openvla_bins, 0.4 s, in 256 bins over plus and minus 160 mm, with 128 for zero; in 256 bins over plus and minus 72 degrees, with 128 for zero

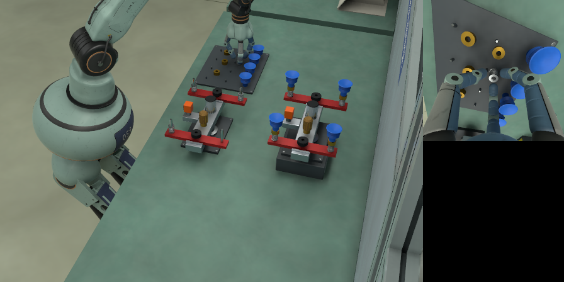R 99 -300 2129, 1 75 66, 88 31 -36, 27, tips 0 -22 147, 19 11 146, -19 11 147. Base. Camera 1230, -1 -75 -66

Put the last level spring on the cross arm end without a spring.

128 129 129 128 128 128 40 128 132 128 125 126 128 131 126 128 128 128 128
